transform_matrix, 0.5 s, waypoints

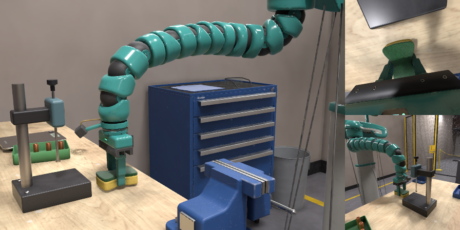R 759 -176 22, 0 -1 -100, -1 -100 1, 44. Camera 1131 671 371, -53 -82 -20, -84 54 -1
matrix: 1.000 -0.006 0.001 0.759 -0.006 -1.000 -0.006 -0.176 0.001 0.006 -1.000 0.022; gripper: 0.044

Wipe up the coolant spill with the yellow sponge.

matrix: 0.991 -0.132 0.004 0.763 -0.132 -0.991 -0.005 -0.204 0.004 0.005 -1.000 0.043; gripper: 0.042
